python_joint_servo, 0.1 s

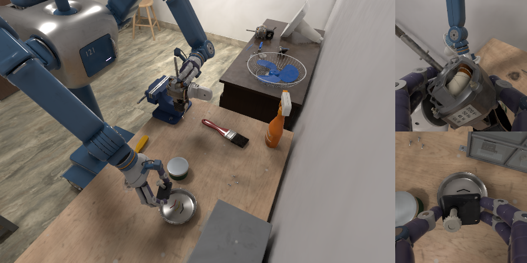R joints 141 23 97 3 -15 48, 660 -310 109, 49 16 -86, 34 -94 2, 52, tips 0 -35 145, 12 34 147, -12 34 146. L joints 137 -5 104 99 -87 -108, 552 -34 269, 8 -100 -3, -64 -3 -77, 67, tips 0 46 145, 12 -35 146, -12 -41 146. Torso joints 655. Camera 889 -551 726, -30 60 -74, 89 46 2
right.servo_j([2.460, 0.402, 1.696, 0.055, -0.254, 0.833])
right.gripper.move(0.052)
right.move_thumb(0.000, -0.035, 0.145)
right.move_index(0.012, 0.034, 0.147)
right.move_middle(-0.012, 0.034, 0.146)
left.servo_j([2.399, -0.095, 1.810, 1.720, -1.526, -1.879])
left.gripper.move(0.067)
left.move_thumb(0.000, 0.046, 0.145)
left.move_index(0.012, -0.035, 0.146)
left.move_middle(-0.012, -0.041, 0.146)
torso.move(0.655)

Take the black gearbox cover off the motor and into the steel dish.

right.servo_j([2.430, 0.385, 1.674, 0.123, -0.249, 0.778])
right.gripper.move(0.037)
right.move_thumb(0.000, -0.030, 0.145)
right.move_index(0.012, 0.030, 0.146)
right.move_middle(-0.012, 0.030, 0.146)
left.servo_j([2.405, -0.094, 1.812, 1.716, -1.524, -1.878])
left.gripper.move(0.052)
left.move_thumb(0.000, 0.009, 0.136)
left.move_index(0.012, -0.008, 0.139)
left.move_middle(-0.012, -0.009, 0.137)
